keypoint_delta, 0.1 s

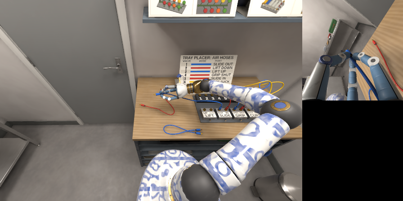R 70 547 511, -93 36 8, 36 93 -3, 6, tips 0 -16 147, 8 4 147, -7 4 147. Base. Head 0 50. Camera 736, 0 77 64, 100 0 0

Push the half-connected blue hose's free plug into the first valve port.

R494498500502505500498496500t500500500i499500500m500499499
